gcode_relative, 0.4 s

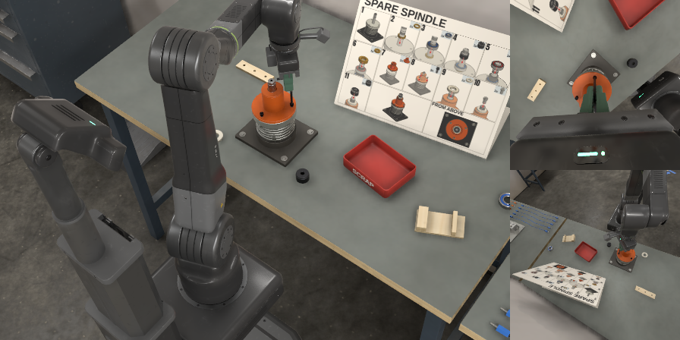R 483 92 196, 1 0 -100, -70 -71 0, 4. Base. Camera -405 -671 1349, 43 45 -78, 64 -77 -9

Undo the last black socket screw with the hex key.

G91 G1 X-1.2 Y-3.9 Z0.2 A-0.1 B-0.1 C43.4 S0.2
